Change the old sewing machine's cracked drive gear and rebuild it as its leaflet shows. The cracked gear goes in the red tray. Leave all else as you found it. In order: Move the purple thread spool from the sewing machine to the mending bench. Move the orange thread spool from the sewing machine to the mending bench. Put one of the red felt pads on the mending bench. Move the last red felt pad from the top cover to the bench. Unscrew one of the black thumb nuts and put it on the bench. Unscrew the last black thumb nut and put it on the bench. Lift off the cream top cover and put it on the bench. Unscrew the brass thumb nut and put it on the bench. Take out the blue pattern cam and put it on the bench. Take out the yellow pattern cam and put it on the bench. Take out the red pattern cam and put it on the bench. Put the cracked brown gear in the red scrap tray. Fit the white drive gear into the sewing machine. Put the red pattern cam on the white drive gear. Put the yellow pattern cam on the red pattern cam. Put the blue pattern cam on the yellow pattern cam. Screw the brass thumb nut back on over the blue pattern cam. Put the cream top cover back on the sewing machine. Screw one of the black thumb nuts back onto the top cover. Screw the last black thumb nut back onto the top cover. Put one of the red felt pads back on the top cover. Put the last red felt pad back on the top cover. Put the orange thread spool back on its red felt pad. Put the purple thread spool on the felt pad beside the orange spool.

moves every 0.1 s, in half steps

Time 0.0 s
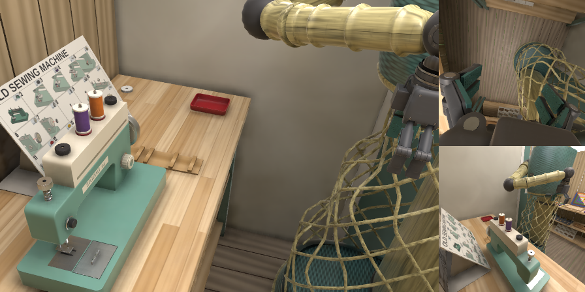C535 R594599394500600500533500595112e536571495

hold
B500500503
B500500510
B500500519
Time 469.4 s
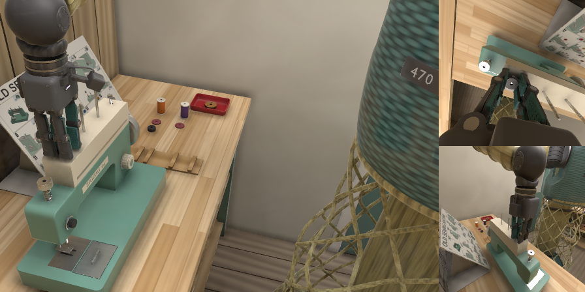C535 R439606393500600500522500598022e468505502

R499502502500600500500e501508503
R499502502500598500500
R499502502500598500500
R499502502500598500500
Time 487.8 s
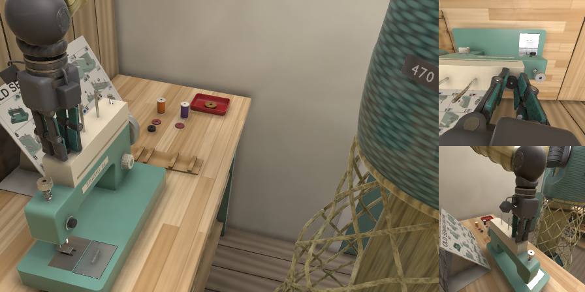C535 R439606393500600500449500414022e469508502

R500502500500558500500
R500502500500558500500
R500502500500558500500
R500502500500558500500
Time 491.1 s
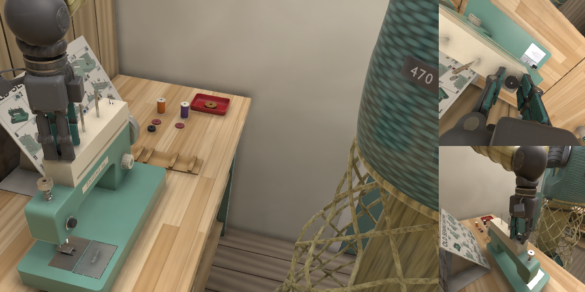C535 R439606393500600501518501402035e468507502

R500498500500484500500
hold
R503498499500500500500
hold
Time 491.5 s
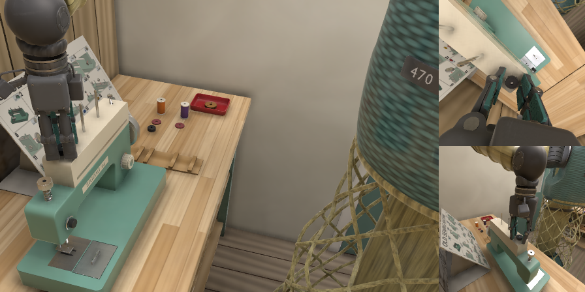C535 R439606393500600500526501403035e468507502

R501502498
R503504499500500500477
hold
hold
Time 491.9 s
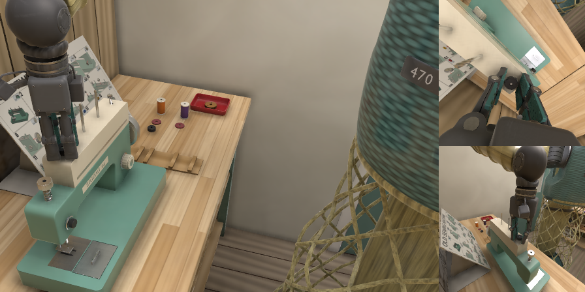C535 R439607393500600500526500403023e468507502

hold
hold
hold
R500498500500522500500
R500498500500546500500
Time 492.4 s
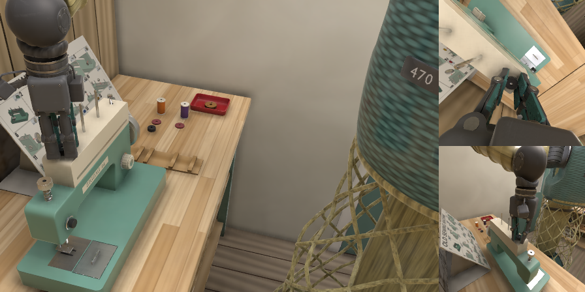C535 R439607393500600500519500402022e468507502

R502498501500556500500
R503498499500558500500
R503498499500558500500e501508503
R501498498500558500500
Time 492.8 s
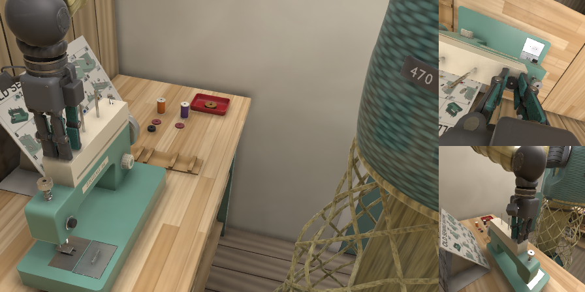C535 R439607393500600500479500402022e469508502

R501498498500558500500
R501498498500554500500
R501498498500534500500
R501498498500514500500
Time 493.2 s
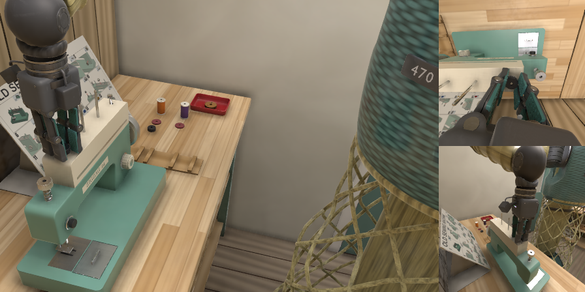C535 R439607393500600500448500415022e469508502

hold
hold
R503498499500516500500
R502498501500524500500
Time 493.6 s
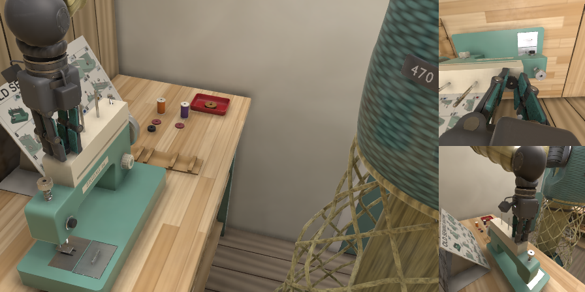C535 R439607393500600500444500417022e469508502

R502498501500520500500
hold
hold
R503498499500504500515
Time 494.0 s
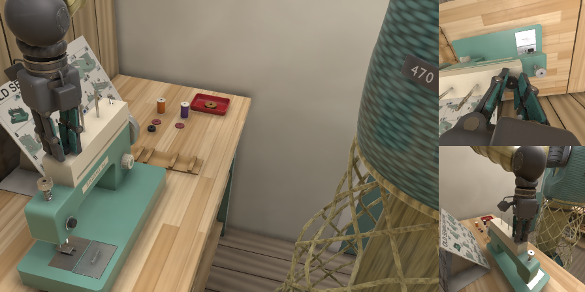C535 R439607393500600500438500422022e469508503

hold
hold
hold
hold
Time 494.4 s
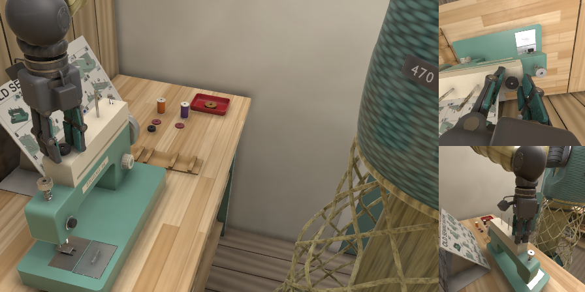C535 R439606393500600500437500423037e469508503

hold
R498484499500496500500
R499466497500492500500
R501450498500488500500
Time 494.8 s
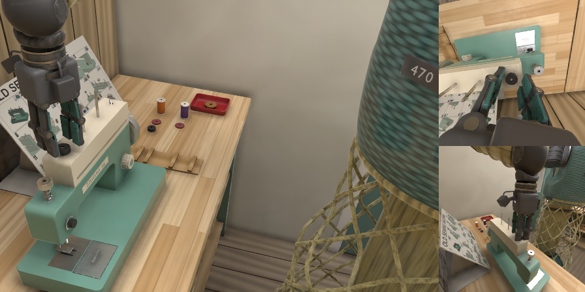C535 R439602393500600500440500420037e469507503

R501442498502486501500
R501438498500486500500
R501438503501486498500
R506448522500480500500
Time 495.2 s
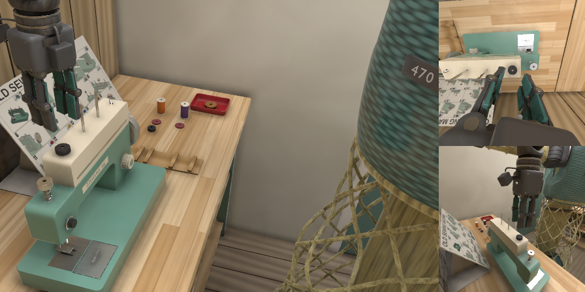C535 R439588394500600500450500413037e472503506

R512462541500474500500
R520480559500470500500
R524494570500466500500
R524502574503464499500
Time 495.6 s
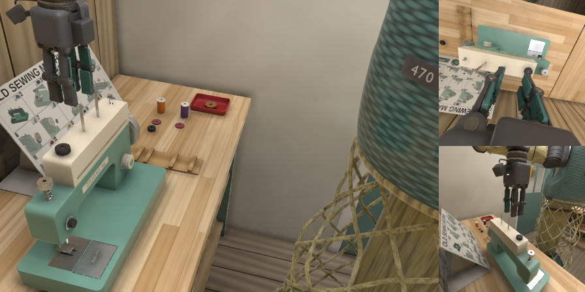C535 R443585408500600499472499404037e483506518

R524502576503466499500
R524502576500466500500
R523504578500466500500
R523502578503466499500
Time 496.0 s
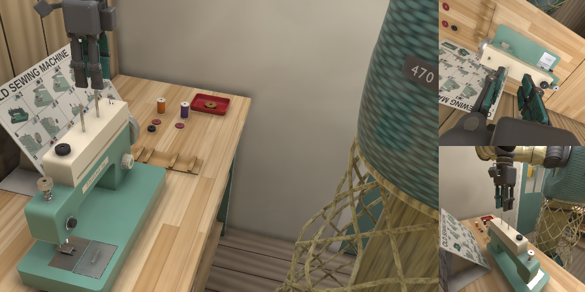C535 R448585426500600499499499400037e499514531

R524500576503466499500
R522500575502466501500
R524500576500466500500
R524500576501466498500e583534535
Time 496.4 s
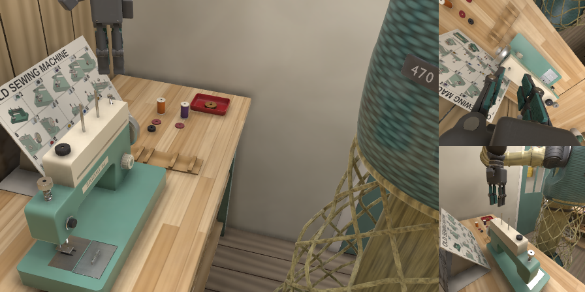C535 R452585443500600499525499403037e518524542

R521500577503466499500
R519502576502466501500
R519504576502466501500
R517508571502466501500
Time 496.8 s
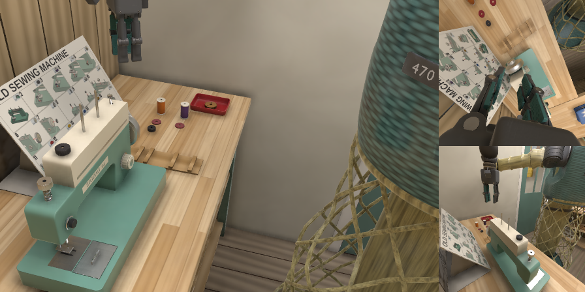C535 R456586460500600500550500413037e537532548

R517516567501466498500e565516515
R515526566501466498500
R514536568502468501500
R514550568502470501500
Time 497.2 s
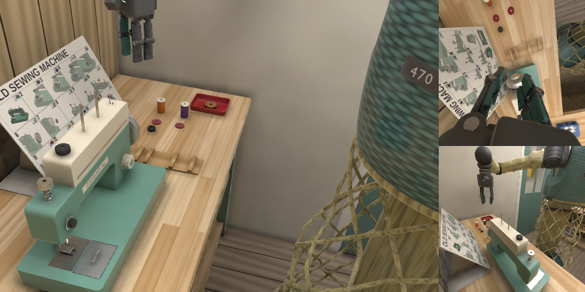C535 R459593476500600500570500428037e552536551

R513566565502472501500
R510576558500474500500
R507580552500474500500
R504580549502474501500
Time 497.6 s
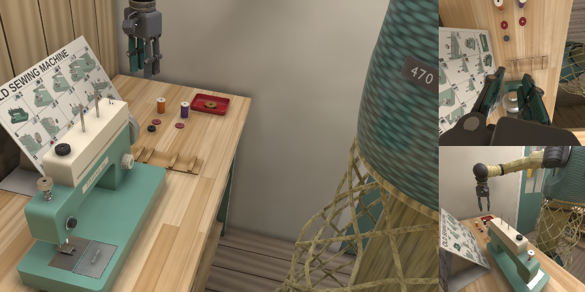C535 R461610489501600500583499445037e562537552

R504582551502474501500
R502580548499476502500
R501580548499476502500
R503578546502474501500
